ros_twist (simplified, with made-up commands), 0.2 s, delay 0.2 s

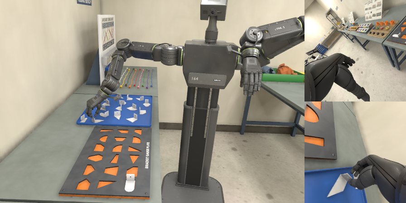R 262 -592 47, -15 -21 -97, 78 -63 2, 12, tips 13 26 104, 20 51 106, 5 51 106, -9 34 55, -18 33 50. L 459 116 324, 0 0 -100, -100 0 0, 81, tips 13 10 103, 18 -89 104, 3 -90 105, -11 -90 102, -24 -88 86. Base. Camera 1340 -87 571, -92 -15 -35, -18 98 4

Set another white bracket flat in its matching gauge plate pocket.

right_twist: {linear: {x: 0.000, y: 0.000, z: -0.016}, angular: {x: 0.00, y: 0.00, z: 0.00}}
right_gripper: {position: 0.000}
right_thumb: {thumb_x: 0.002, thumb_y: 0.010, thumb_z: 0.000}
right_index: {index_x: 0.000, index_y: -0.016, index_z: -0.004}
right_middle: {middle_x: 0.000, middle_y: -0.017, middle_z: -0.004}
right_ring: {ring_x: 0.000, ring_y: 0.000, ring_z: 0.000}
right_little: {little_x: 0.000, little_y: 0.000, little_z: 0.000}
left_twist: {linear: {x: 0.000, y: 0.000, z: 0.000}, angular: {x: 0.00, y: 0.00, z: 0.00}}
left_gripper: {position: 0.081}
left_thumb: {thumb_x: 0.000, thumb_y: 0.000, thumb_z: 0.000}
left_index: {index_x: 0.000, index_y: 0.000, index_z: 0.000}
left_middle: {middle_x: 0.000, middle_y: 0.000, middle_z: 0.000}
left_ring: {ring_x: 0.000, ring_y: 0.000, ring_z: 0.000}
left_little: {little_x: 0.000, little_y: 0.000, little_z: 0.000}
cmd_vel: {linear: {x: 0.000, y: 0.000}, angular: {z: 0.00}}
